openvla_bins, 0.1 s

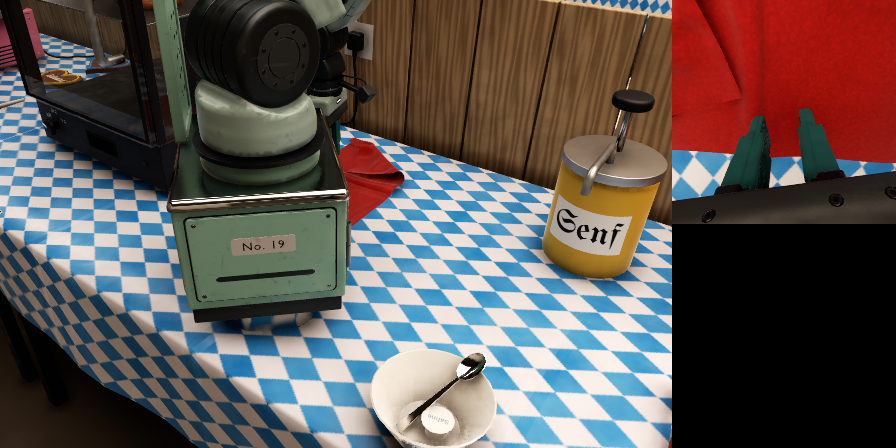R -13 -140 1124, 5 85 52, -37 50 -78, 28. Camera 573, 0 -83 -55

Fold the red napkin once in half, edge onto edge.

143 125 136 130 121 127 76
